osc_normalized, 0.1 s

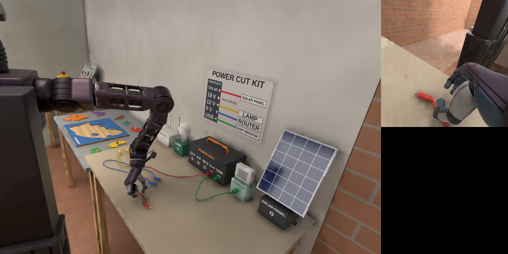R 23 -388 37, -43 -31 -85, -59 81 0, 12, tips 14 22 91, 14 57 92, 5 37 62, -9 34 56, -18 32 50. Base. Camera -704 -303 639, 87 -33 -37, -33 -94 8

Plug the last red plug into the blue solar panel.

[-0.044, -0.029, -0.037, 0.000, 0.000, 0.013, 0.70, 0.000, 0.000, 0.000, 0.000, 0.000, 0.000, 0.000, 0.000, 0.000, 0.000, 0.000, 0.000, 0.000, 0.000, 0.000, 0.000, 0.000, 0.000]
